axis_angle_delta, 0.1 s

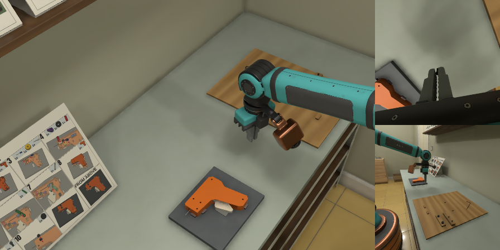R 583 130 97, 1 0 -100, 1 -100 0, 5. Camera -66 717 1060, 60 -34 -73, -53 -85 -4

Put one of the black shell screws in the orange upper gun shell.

position: -2.7 7.6 0.0; rotation: 0.06 0.03 1.00 8.0; gripper: 0.0
